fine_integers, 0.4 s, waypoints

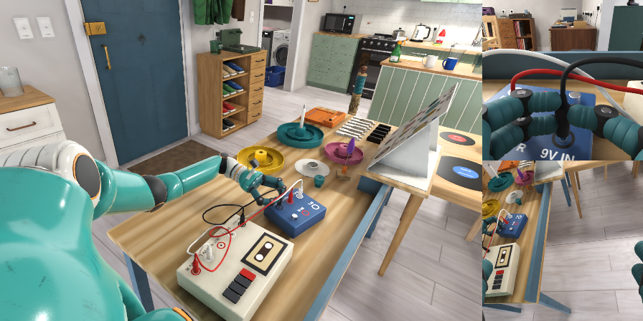R 432 -138 433, 51 62 -59, 64 -74 -22, 126, tips 0 -75 146, 12 74 147, -12 74 147. L 480 475 83, 62 -77 -14, -78 -62 -6, 5, tips 0 12 129, 12 -9 130, -12 -11 131. Base. Camera 180 -108 607, 24 82 -52, 97 -25 4
43185,-13798,43298,-23230,-7278,-10348,12610,0,-7490,14558,1151,7363,14674,-1152,7363,14674,48020,47532,8286,18151,-9434,16182,505,0,1204,12935,1151,-928,12958,-1151,-1093,13102,0,0,0

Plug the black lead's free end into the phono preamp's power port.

43191,-13798,43297,-23230,-7279,-10348,12610,0,-7487,14560,1151,7360,14675,-1151,7360,14675,48102,47452,7797,18160,-9437,16181,0,0,-261,11976,1152,63,12311,-1151,310,12320,-13,-6,2
